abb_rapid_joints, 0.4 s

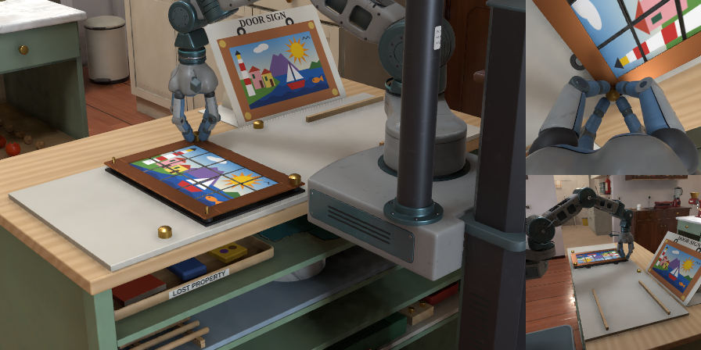R joints 42 -62 56 64 0 61 6, 659 60 850, 0 0 -100, 97 23 0, 22, tips 0 -21 158, 19 0 158, 0 20 158, -22 0 158. Torso joints 589. Base. Camera -838 1086 1493, 72 -58 -38, -64 -77 -2
MoveAbsJ [41.9,-61.7,55.5,63.6,0.0,60.7,6.4], vmax, fine, tool0;
g_MoveTo 22.0;
Set_thumb [0.0,-20.7,157.7];
Set_index [19.2,0.0,158.2];
Set_middle [0.0,20.3,157.8];
Set_ring [-22.0,0.0,157.5];
Set_torso [589.2];
Set_base [0.0,0.0,0.0];

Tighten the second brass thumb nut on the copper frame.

MoveAbsJ [39.6,-59.1,54.2,66.1,0.4,59.7,58.4], vmax, fine, tool0;
g_MoveTo 3.8;
Set_thumb [0.0,-3.1,148.6];
Set_index [-6.0,0.0,142.9];
Set_middle [0.0,-4.5,142.8];
Set_ring [5.5,0.0,142.9];
